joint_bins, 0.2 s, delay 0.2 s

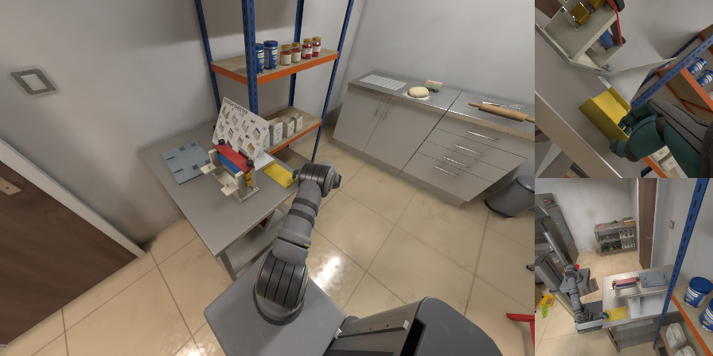R joints 66 65 -14 74 -89 -67 48, 362 -453 19, 42 1 -91, 91 0 42, 16, tips 13 26 103, 18 53 105, 3 55 105. Torso joints 583. Base. Head -43 47. Camera -2 102 716, 50 -47 -73, -69 -73 0

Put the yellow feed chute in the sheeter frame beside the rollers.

128 128 128 128 128 128 128 51 127 120 131 129 132 129 128 129 129 128 128 128 128 128 128
